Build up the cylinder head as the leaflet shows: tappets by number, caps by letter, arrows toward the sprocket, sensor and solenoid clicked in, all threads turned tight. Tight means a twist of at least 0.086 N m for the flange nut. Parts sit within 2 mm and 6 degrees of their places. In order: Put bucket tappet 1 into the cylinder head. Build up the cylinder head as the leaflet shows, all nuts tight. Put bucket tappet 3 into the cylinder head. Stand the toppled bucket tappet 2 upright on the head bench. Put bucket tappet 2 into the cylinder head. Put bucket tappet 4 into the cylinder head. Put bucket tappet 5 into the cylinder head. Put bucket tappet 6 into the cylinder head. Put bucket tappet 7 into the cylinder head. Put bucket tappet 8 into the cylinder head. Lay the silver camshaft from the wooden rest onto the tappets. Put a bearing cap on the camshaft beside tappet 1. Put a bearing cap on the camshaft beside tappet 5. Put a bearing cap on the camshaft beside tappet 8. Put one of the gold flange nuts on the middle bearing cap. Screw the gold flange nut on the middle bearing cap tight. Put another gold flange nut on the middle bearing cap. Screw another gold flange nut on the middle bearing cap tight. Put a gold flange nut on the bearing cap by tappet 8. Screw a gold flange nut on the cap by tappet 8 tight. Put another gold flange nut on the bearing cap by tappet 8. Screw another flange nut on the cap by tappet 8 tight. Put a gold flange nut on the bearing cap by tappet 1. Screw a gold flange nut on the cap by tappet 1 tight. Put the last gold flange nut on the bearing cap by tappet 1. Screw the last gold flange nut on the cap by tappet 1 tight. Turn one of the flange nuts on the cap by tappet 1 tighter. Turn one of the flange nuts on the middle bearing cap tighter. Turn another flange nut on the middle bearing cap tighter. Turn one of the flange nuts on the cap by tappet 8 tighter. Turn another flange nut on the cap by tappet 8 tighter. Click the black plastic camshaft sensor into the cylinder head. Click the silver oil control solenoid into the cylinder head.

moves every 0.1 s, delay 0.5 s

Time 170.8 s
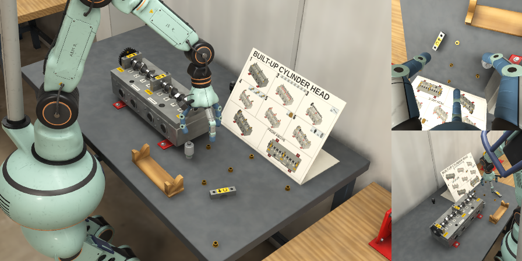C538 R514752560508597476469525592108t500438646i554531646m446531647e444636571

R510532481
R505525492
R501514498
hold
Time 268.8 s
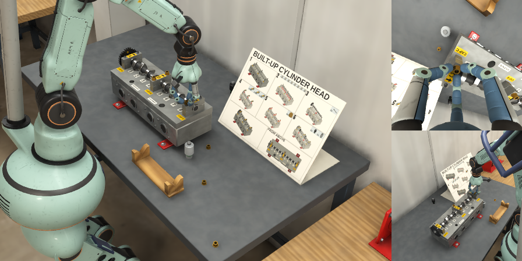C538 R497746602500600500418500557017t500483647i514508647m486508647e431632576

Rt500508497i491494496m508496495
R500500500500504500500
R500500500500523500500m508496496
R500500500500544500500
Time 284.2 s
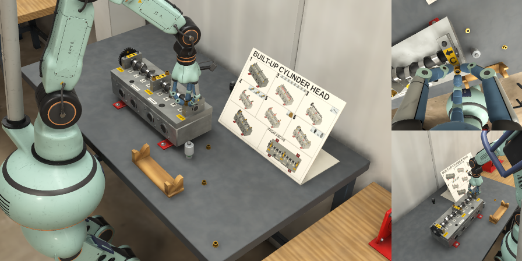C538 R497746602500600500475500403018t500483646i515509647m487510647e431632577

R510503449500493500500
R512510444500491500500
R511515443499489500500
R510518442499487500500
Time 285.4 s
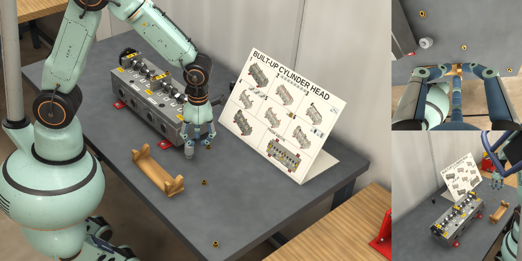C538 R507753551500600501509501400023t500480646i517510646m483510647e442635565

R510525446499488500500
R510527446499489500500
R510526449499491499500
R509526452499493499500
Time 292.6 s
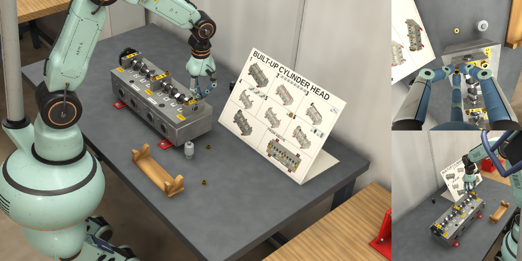C538 R508745610500600500400500506008t500488646i510506646m489506647e440636581

R500499500500544500500i490494494
R500499500500552500500
R500499500500555500500
R500500500501556500500
R500500500501555500500
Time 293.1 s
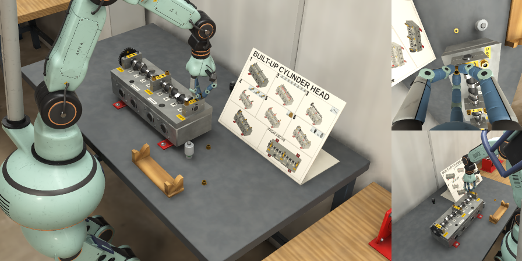C538 R508745610500600500405500530008t500488646i511505646m489506646e440636581

R500499500501555501500
R500499500500554501500
R499500500500555500500
R499500500500555500500
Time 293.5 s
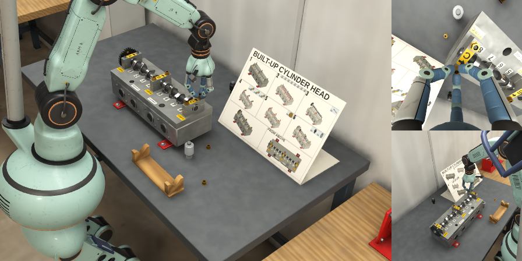C538 R508745610500600500449500586008t500488646i511505646m489506646e440636581

R499499500501555501500
R500499500501555500500
R500499500500555500500
R499499500500554500500
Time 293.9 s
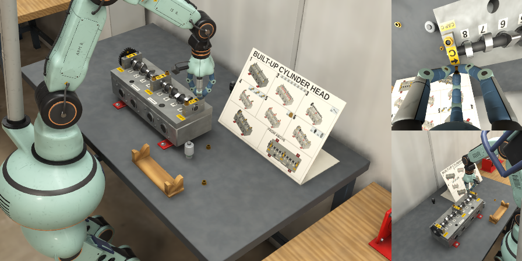C538 R508745610500600500540500592008t500488646i511505646m489506646e440636581

R499500500501556500500
R499500500501556500500
R500499500501555501500
R500499500500554501500
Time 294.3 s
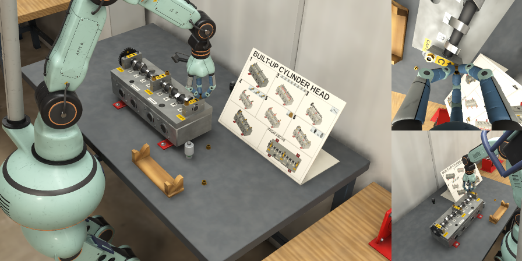C538 R508745610500600500591500542008t500488646i511505646m489506646e440636581

R499500500500555500500
R499500500500555500500
R500499500501555500500
R500499500501556500500t500508497i489495494m509492494
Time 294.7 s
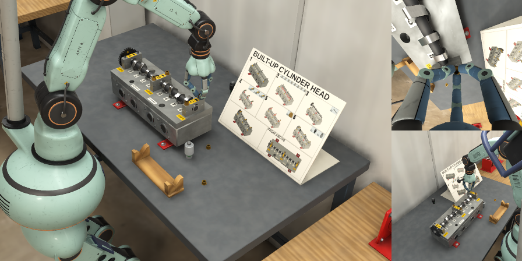C538 R508746610500600500592500460008t500488645i511505646m489506646e440636581

R500499500500555500500
R500500500500555500500t500506498i491497496m507494496
R500500500500555500500t500502499i497499499m503499499
R499499500500546500500t500499499i501500500m499501500
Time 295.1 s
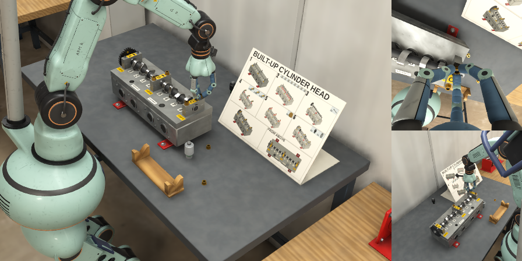C538 R508746610500600500521500402008t500488646i511505646m490506646e440636581

R500500500500509500500t500497499i503501500m498502500
R500500500500467500500
R500500500500448500500
R500500500500444500500t500501500
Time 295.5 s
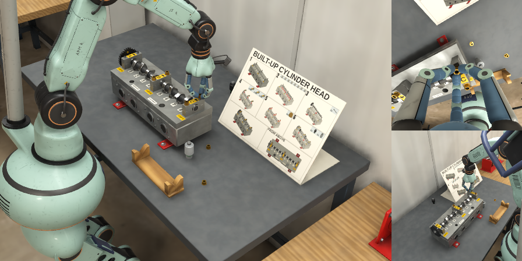C538 R508746610500600500451500413009t500487646i511506646m489506646e440636581

R500500500500444500500t500501500
R500500500499445500500
R500500500499445500500i501501500m499501500
R500500500500444500500t500499501m498501500
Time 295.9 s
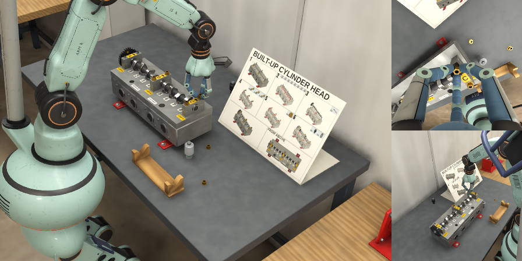C538 R508745610500600500475500403014t500485645i514507647m487507646e440636581

R500500500500445500500t500498501
R500500500500445500500i500501500
R500500500500446500500
R500500500500446500500t500499500
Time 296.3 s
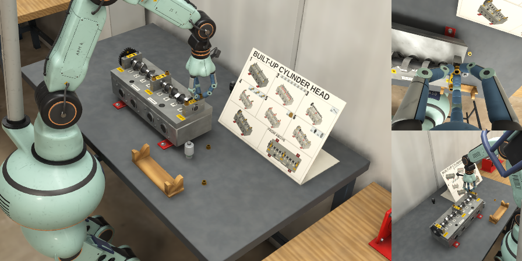C538 R508746610500600500557500418014t500486645i514507647m487508647e440636581

R500500500500445500500
R500500500500445500500
R500500500500445499500
R500500500499446499500
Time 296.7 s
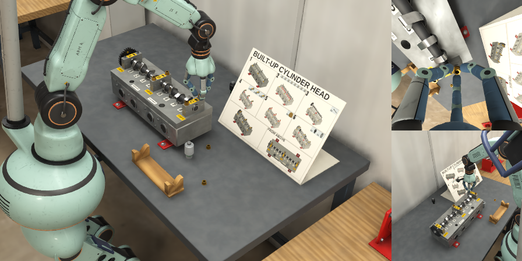C538 R508746610500600500599500488017t500484646i515508647m485509647e440636581

R500500500499444500500
R500500500499445500500
R500500500500444500500
R500500500500446500500
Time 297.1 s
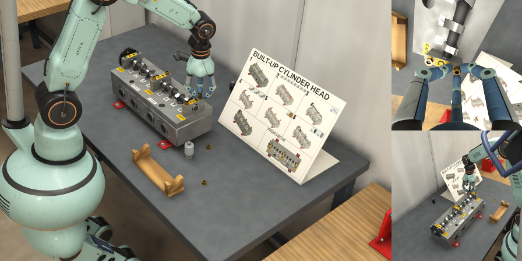C538 R508746610500600501576500565018t500483646i515508647m485509647e440636581

R500500500500446500500
R500500500499445500500
R500500500499444499500
R500500500500445499500t500504500i496498500m504497500
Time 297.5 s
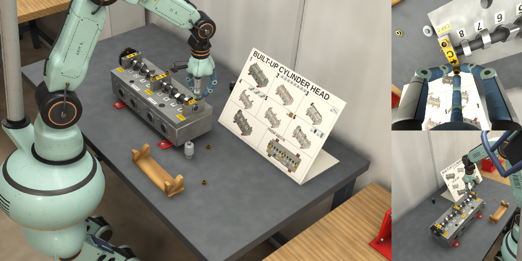C538 R508745610500600500501500600018t500483646i515508647m485509647e440636581

R500500500500446500500
R500500500500449500500t500504500i496498500m504497500
R500500500500467500500t500499500i495497500m505497500
Rt500501499i498499499m502499499
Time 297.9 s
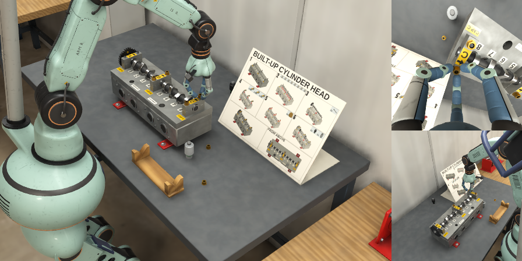C538 R508746610500600500419500559018t500483646i515508647m485509647e440636581

Rt500505498i494496497m506497497
R500500500500500500500t500509496i490494493m510495493
Rt500509496i489493493m511494493
R500500500500504500500
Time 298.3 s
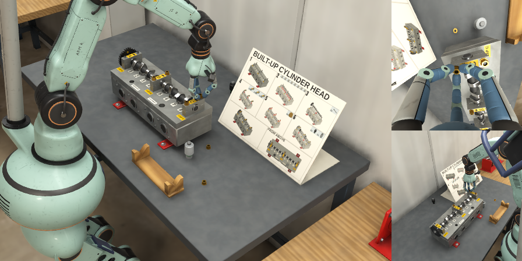C538 R508745610500600500400500504011t500485647i511507647m489506647e440636581

R500499500500524500500i490494494m511495494
R500499500500544500500
R500500500500552500500m510495494
R500500500500555500500
R500499500500556500500
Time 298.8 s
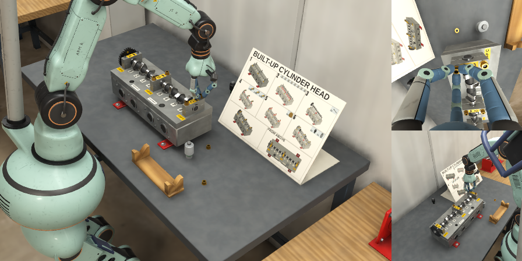C538 R508746610500600500400500506008t500487646i510506646m490505646e440636581

R500499500501556500500
R500500499501556500500
R500500499500555501500
R500499500500555501500
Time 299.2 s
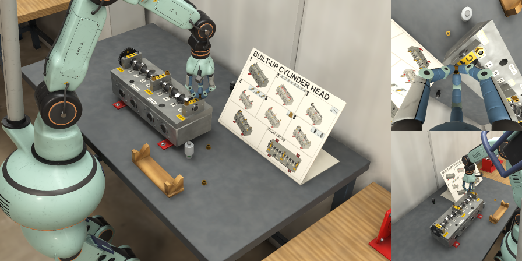C538 R508746610500600500430500572008t500487646i510506646m490506646e440636581

R499499500501555500500
R499499500501555500500i489495494m510494494
R499500500500556500500
R500500500500555500500
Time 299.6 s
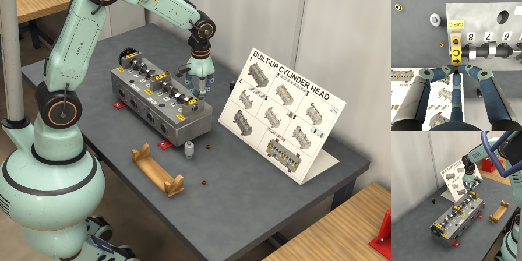C538 R508746610500600500508500600008t500488646i510506646m490506646e441636581

R500499500501555500500
R499499500501556500500
R499499500500555500500
R499500500500554501500
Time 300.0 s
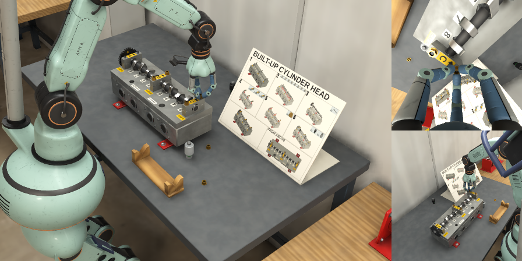C538 R508746610500600500585500552008t500488646i510507646m489506646e440636581

R500500500501556500500
R500499500501555500500
R499499500500556500500
R499500500500555500500
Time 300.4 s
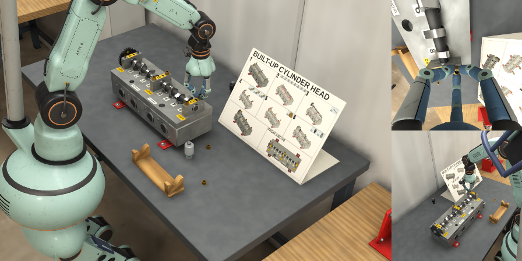C538 R508746610500600500598500481008t500488646i510507646m489506646e440636581

R499499500500555500500
R500499500501555500500
R500500500501554500500t500505497i492496495m508496496
R499499500500556500500t500502499i497499499m503498499
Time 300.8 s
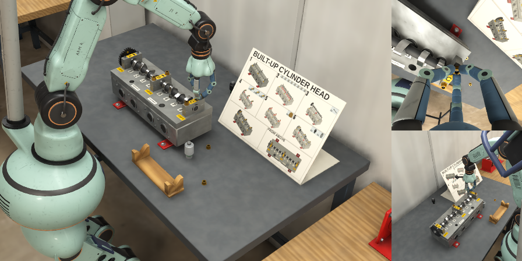C538 R508746610500600500551500414008t500488646i510507646m490506646e441636581

R500499500500547500500t500499500i501501500m499501500
R500500500500508500500t500497500i502502500m497502500
R500500500500467500500i502502500
R500500500500448500500
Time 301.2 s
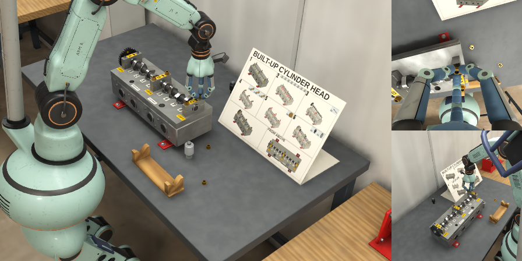C538 R508746610500600500470500405008t500488646i510507646m490506646e440636581

R500500500500445500500i502501500
R500500500499446500500m499500500
R500500500499445500500i501500500
R500500500500445500500m499500500
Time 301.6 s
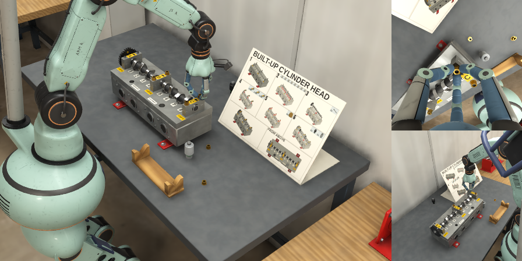C538 R508746610500600500456500410014t500485646i512508647m488508646e440636581

R500500500500445500500t500499501
R500500500500444500500
R500500500500445500500
R500500500500445500500
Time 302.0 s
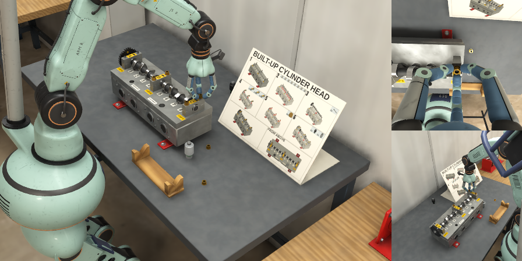C538 R508746610500600500538500407016t500484646i514509647m487508646e441636581

R500500500500444500500
R500500500500444500500
R500500500500445500500
R500500500499445499500
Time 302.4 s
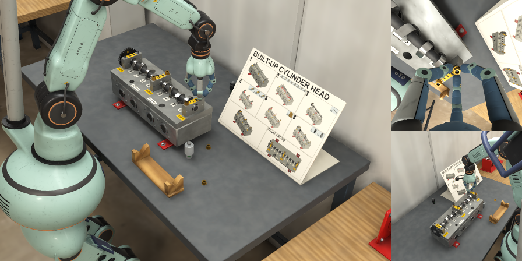C538 R508746610500600500594500466017t500483647i514509647m486508646e441636581

R500500500499445499500
R500500500500444500500
R500500500500445500500
R500500500499445500500
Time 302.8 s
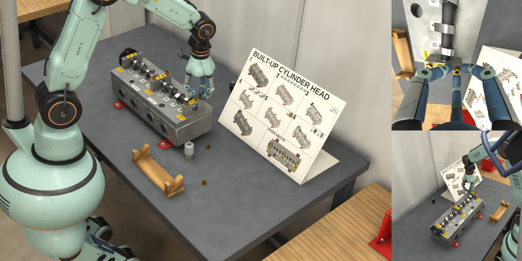C538 R508746610500600500587500549017t500483647i514509647m486508646e441636581

R500500500499444500500
R500500500500444500500
R500500500500446500500
R500500500500445499500
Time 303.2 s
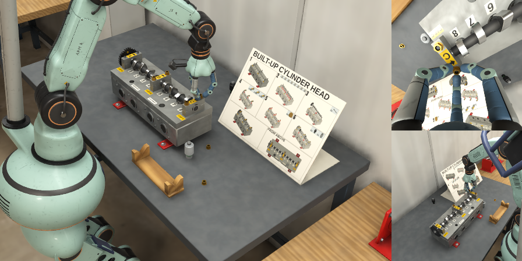C538 R508746610500600500523500597017t500483647i514509647m486508646e440636581

R500500500500444499500t500506500i496497500m504498501
R500500500499444500500
R500500500499448500500t500506500i495497500m504498500
R500500500500468500500t500500499i495497499m506497499
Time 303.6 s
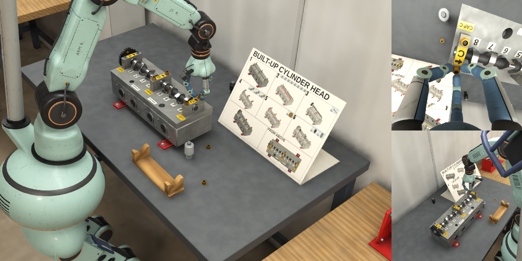C538 R508746610500600500442500582017t500483647i514509647m486508646e441636581

Rt500504498i496498498m504498498
R500500500500498500500t500508496i493495495m508496495
R500500500t500511495i490493493m512494493
Rt500511495m512494493
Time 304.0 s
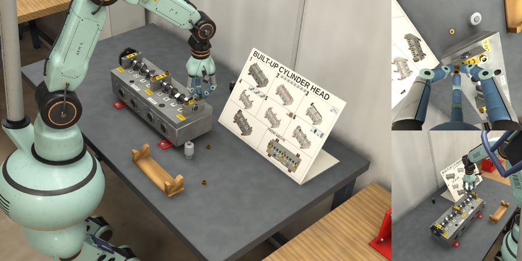C538 R508746610500600500401500513011t500487648i511507647m488507647e441636581

R500499500500505500500i490493494
R500499500500524500500
R499499500500544500500
R499499500500553500500
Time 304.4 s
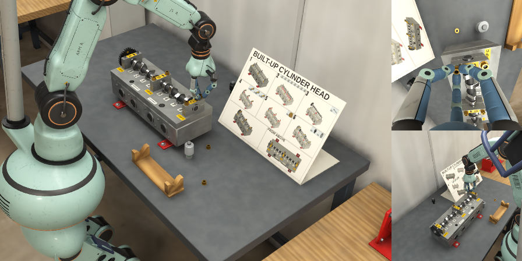C538 R508746610500600500400500503008t500488647i510507646m489506647e441636581

R500499500501554500500
R500499500501554500500
R499499500500555500500
R499500500500555501500
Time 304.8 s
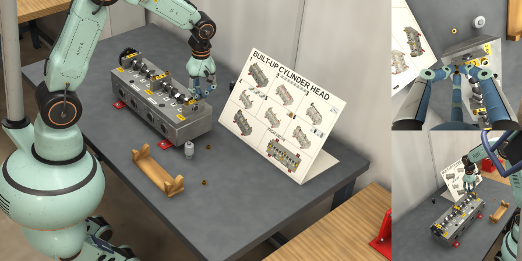C538 R508746610500600500407500538008t500488647i510506646m490506647e441636581

R500499500500556501500
R500499500500556500500
R499500500501555500500
R499499500501555500500
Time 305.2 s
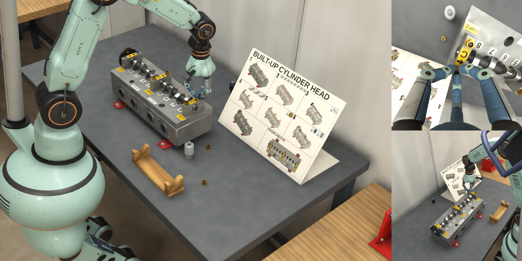C538 R508746610500600500466500594008t500488647i510506646m490506647e440636581

R500499500500555500500
R500500500500555500500i489493493m510492493
R499499500501555500500
R499499500501556500500
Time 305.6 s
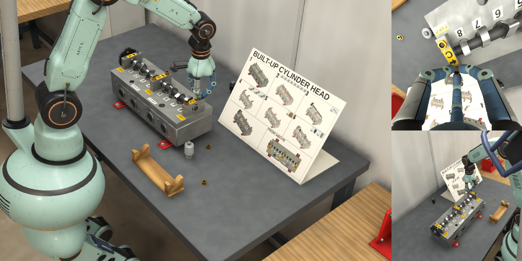C538 R508746610500600500556500583008t500488647i510506647m490507647e441636581

R500499500500556500500
R500499500500555500500
R500499500501555500500
R500499500501555500500
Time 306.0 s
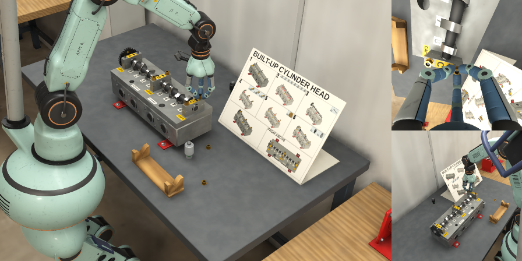C538 R508746610500600500597500523008t500488647i510506646m490507647e440636581

R500499500501556500500
R500499500500556500500
R500499500500554500500
R500499500500555500500
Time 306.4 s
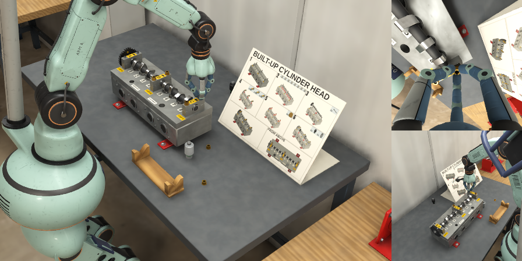C538 R508746610500600500582500443008t500488647i511506646m490506646e441636581

R500499500501555500500t500507497i491495495m507494496
R500499500501556500500t500502499i497498499m503498499
R499499500500548500500t500499500i501500500m499501500
R499500500500508500500t500497500i503502500m497502500
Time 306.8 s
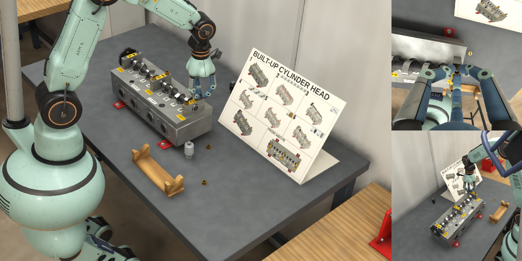C538 R508746610500600500511500401008t500488647i511506646m490506646e441636581

R500500500500467500500t500496499i503502499m496502499
R500500500499448500500
R500500500499445500500m498501500
R500500500500445500500t500499500
